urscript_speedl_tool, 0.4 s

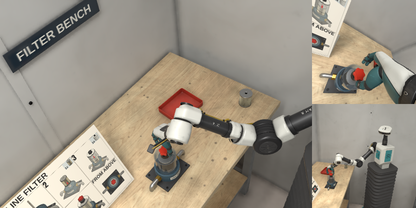R -100 1096 736, 0 100 0, -54 0 84, 61, tips 15 8 124, 24 84 125, 7 84 125, -10 40 66, -21 39 60. Base. Camera 1254, -9 75 65, 99 12 0

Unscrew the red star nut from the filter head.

speedl(in_tool([-0.003, 0.071, -0.006, 0.02, 0.01, 0.00]), a=5)
rq_move(102)
set_thumb([0.001, 0.008, 0.001])
set_index([0.000, 0.000, 0.000])
set_middle([0.000, 0.000, 0.000])
set_ring([0.000, 0.000, 0.000])
set_little([0.000, 0.000, 0.000])
set_base([0.000, 0.000, 0.000])
